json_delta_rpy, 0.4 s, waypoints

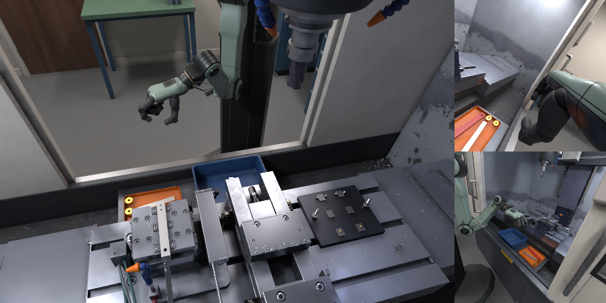R 513 -97 1067, 37 -20 -91, 62 -67 40, 28, tips 21 21 133, 23 84 131, 8 53 90, -14 48 80. Base. Camera 1119 414 1730, -64 -26 -73, -39 92 2

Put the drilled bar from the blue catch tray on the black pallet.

{"arm": {"position": {"x": 31.6, "y": 72.8, "z": 15.4}, "rotation": {"roll": -4.6, "pitch": -7.3, "yaw": 16.1}, "grip": 0.15, "thumb": {"thumb_x": -0.1, "thumb_y": 9.1, "thumb_z": -2.9}, "index": {"index_x": 1.4, "index_y": -10.2, "index_z": -3.4}, "middle": {"middle_x": 0.0, "middle_y": 0.0, "middle_z": -3.0}, "ring": {"ring_x": 0.0, "ring_y": 0.0, "ring_z": -2.0}}}
